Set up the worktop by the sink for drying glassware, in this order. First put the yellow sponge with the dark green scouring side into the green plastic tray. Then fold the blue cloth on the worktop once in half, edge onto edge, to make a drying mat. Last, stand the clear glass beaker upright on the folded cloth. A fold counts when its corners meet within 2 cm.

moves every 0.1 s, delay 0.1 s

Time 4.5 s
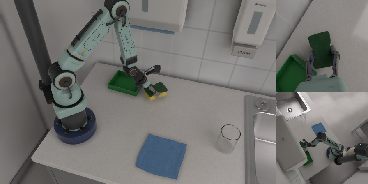C544 R517689459554581521536500407048e476580443

R448474536500529500500
R445485538500529499500
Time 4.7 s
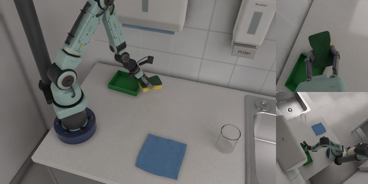C544 R509683465557582512520500402048e465577448

R445499539500528499500
R448511536500527499500
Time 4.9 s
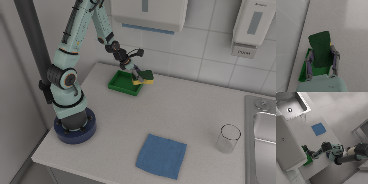C544 R499681472558581502503500400048e458578454

R461519527500522500500
R475521517500516500500
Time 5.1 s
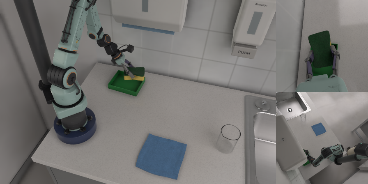C544 R491683478558581492487500401048e455583461

R489516507
R495508503
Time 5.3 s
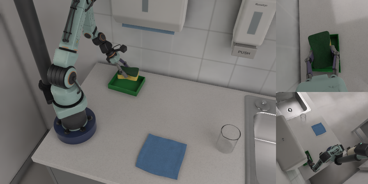C544 R487686481557581487478500402048e454586465

hold
hold
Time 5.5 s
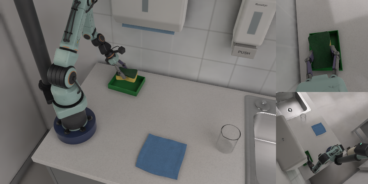C544 R486688481557581486477500403048e454587466

hold
R501509500
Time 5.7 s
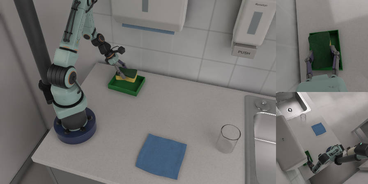C544 R486688481557581486477500403048e454587466

R501518500500501500500
R500525500
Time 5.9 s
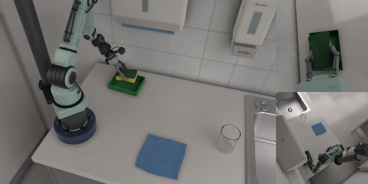C544 R486690481557581486477500403048e455589467

R500526500
R500524500
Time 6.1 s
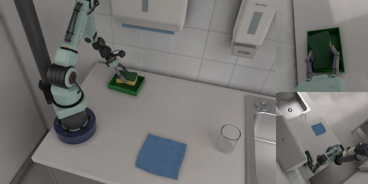C544 R486695481557581486476500403048e455593470

R500520500500500500527
R500512500
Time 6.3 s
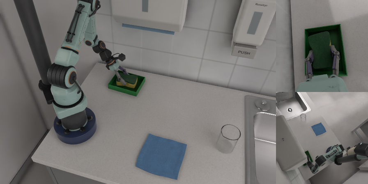C544 R486699481557581486476500403048e456596472

hold
R500502500
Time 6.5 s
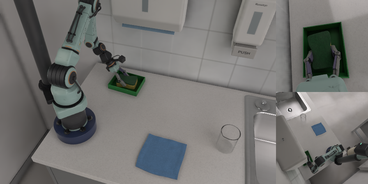C544 R486700481557581486476500403064e456597473

hold
hold
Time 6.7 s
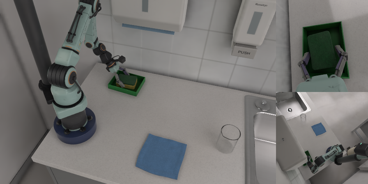C544 R486700481557581486476500403075e456597473

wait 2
R502490494
R507480487500500501500
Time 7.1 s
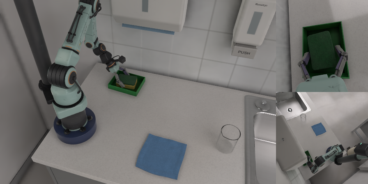C544 R486699480557581486476500403075e456596472

R515471472501500503500
R523468458502501506500
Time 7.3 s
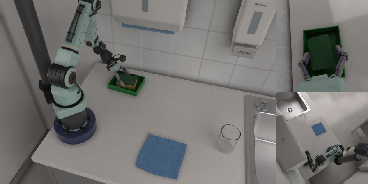C544 R488695477556582486476500403075e457591468

R529471445503502510500
R532476439504503512497
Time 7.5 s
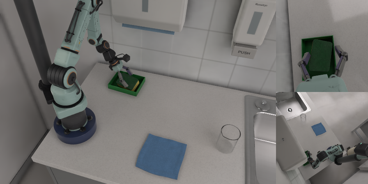C544 R493689468552585487475500403076e461583459

R534482435504504514500
R534486434504504514500
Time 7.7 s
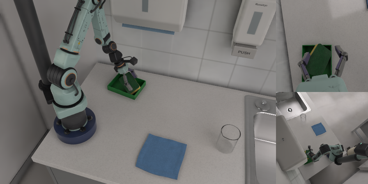C544 R499686457544589488473501404072e465577448

R535489434504503514496
R535492434505503514492
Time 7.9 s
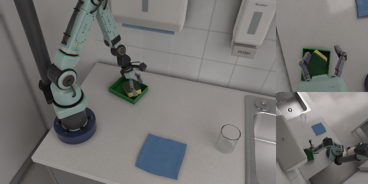C544 R505684445536593490471501404069e468574438

R536495434505503514500
R535497434504503513497
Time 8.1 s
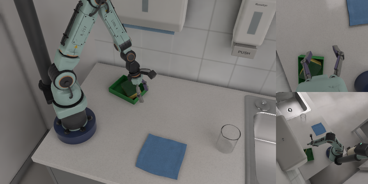C544 R511683434528596492469501405064e471572429

R535500433504503513500
R534503433504503514500
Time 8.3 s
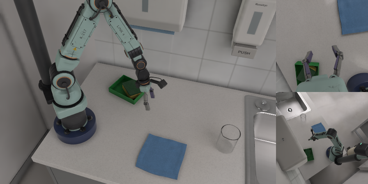C544 R517682422520598494467501406061e475573423

R534507434504503514500
R532510438504503513500
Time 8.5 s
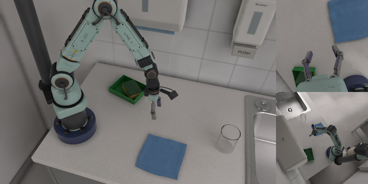C544 R523683410511599497465501406061e481576417

R526512450503502510500
R518513464502502507500
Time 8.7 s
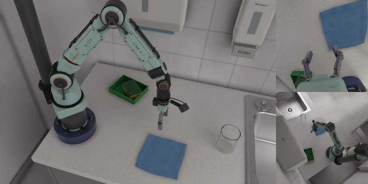C544 R528685400504600499463500407061e487581412

R510509481501501504500
R504505492
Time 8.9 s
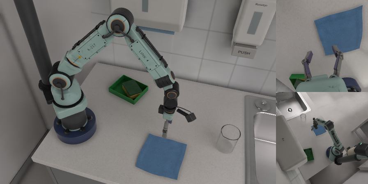C544 R530688396500600500463500407061e490585410

hold
hold
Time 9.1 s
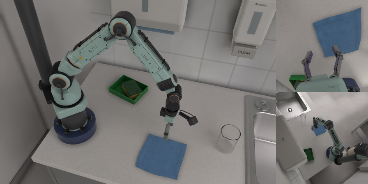C544 R530688395500600500462500407061e490585409

hold
R500507501500500500492
R500516501500501500483
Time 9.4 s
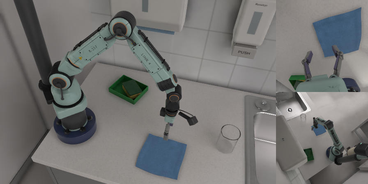C544 R530688395500600500462500407061e490585409

R501525500
R501528500500502500500
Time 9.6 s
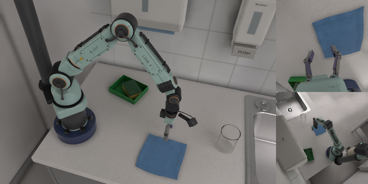C544 R530692395500600500462500408044e492588409

R500525500
R500520500
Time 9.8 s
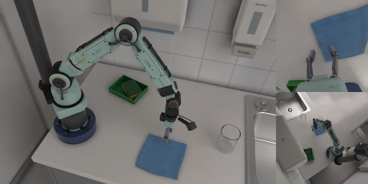C544 R530697395500600500461500408044e495591409

R500516500
R500514500500500500492
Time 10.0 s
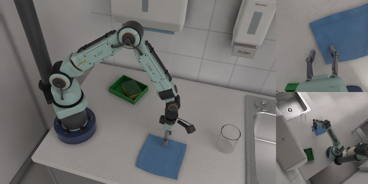C544 R530700395500600500461500408044e496593408

R499509499
R498503497500500500481
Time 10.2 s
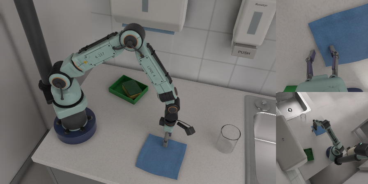C544 R530702395500600500461500408044e497594408

R498500494
R497500494501500500477
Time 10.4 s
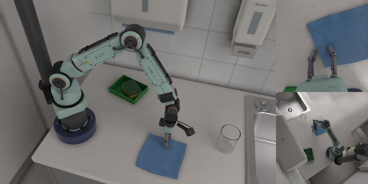C544 R530702394500600500461500408026e497594408

R497501493
R496501493500500500491
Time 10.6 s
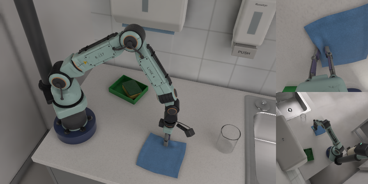C544 R530702393500600500461500408013e497594407

R496502492500500500494
R496502492
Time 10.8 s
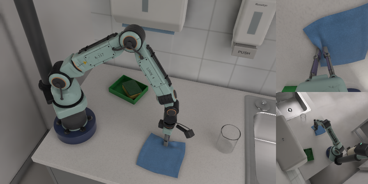C544 R529702392500600500461500408006e497594407

R497502493
hold
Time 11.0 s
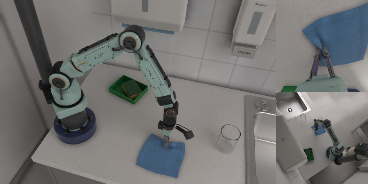C544 R528702391500600500461500408006e497594406

hold
hold
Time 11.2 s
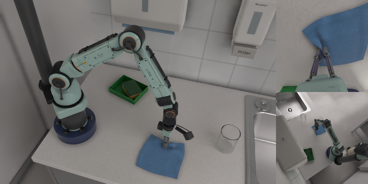C544 R528702391500600500461500408006e497594406

R499495498501500500500
R498488497503500499500
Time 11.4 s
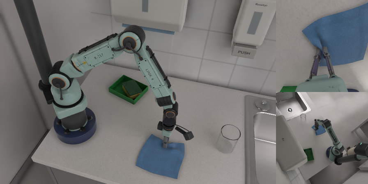C544 R528702390500600501461501408006e496594406

R497481493509500496500
R495478489515500494500
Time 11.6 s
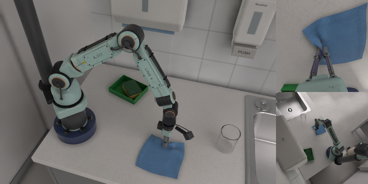C544 R528699390502600504461504408006e495591404

R494479484519500492500
R493481481520500492500
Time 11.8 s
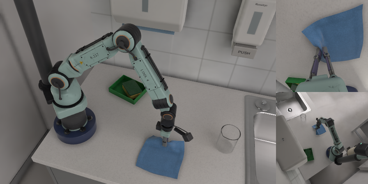C544 R527695387506599515461516409006e491589398

R491485479520500492500
R490489477520500492500
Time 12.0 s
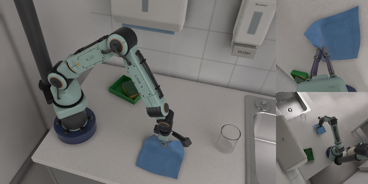C544 R525692384511596527462529412006e489589391

R490494475520500491500
R489499474520500491500
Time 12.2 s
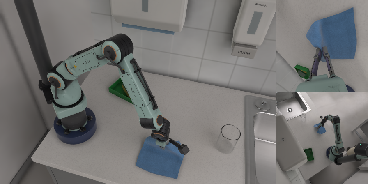C544 R523690379516591538464542416006e486591383

R490503474520500491500
R490508475520500492500
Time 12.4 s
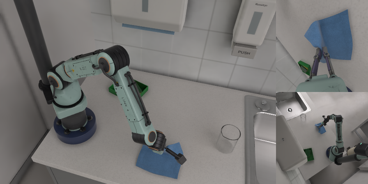C544 R521691374522583552467556424006e484595374

R491513478520500492500
R491516480520500492500
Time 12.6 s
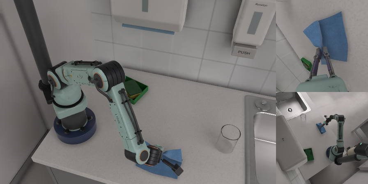C544 R520693371525577559470564429006e481602365

R492517485518500492500
R494515489514501493500
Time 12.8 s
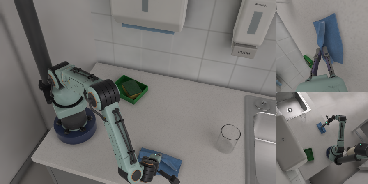C544 R518696368528568567473573437006e477611358

R497511494509501496500
hold
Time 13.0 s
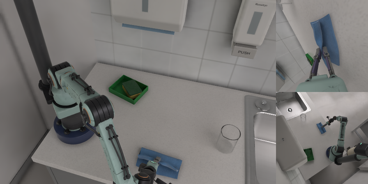C544 R518698366531562572475578443006e475616354

hold
R500500500
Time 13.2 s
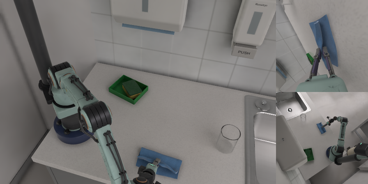C544 R518698366531562572475579444006e474618353

hold
R500500500500500500516
hold
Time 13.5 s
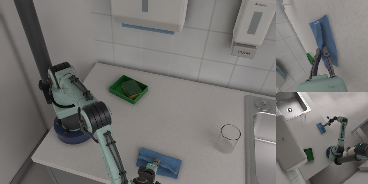C544 R518698366531562572475579444007e474618353

hold
hold
